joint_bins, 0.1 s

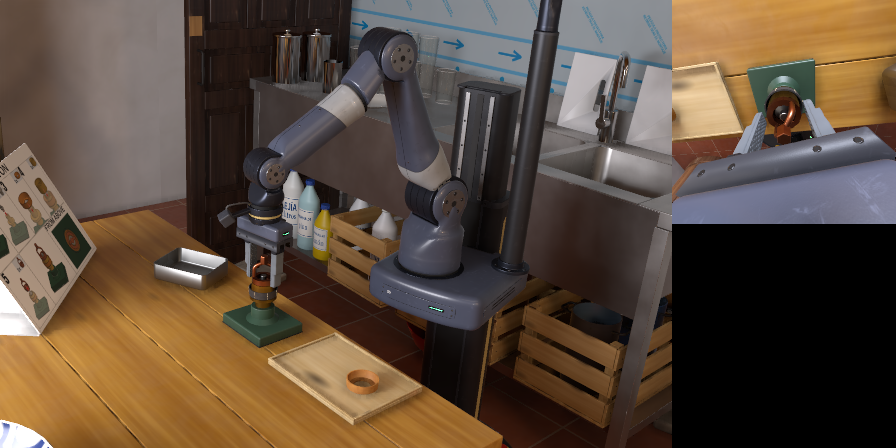R joints 21 33 89 0 58 163, 470 -160 118, 0 0 -100, -8 -100 0, 56. Torso joints 463. Camera 1556 733 786, -77 -52 -36, -57 82 6

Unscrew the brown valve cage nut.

128 128 128 128 128 128 87 128
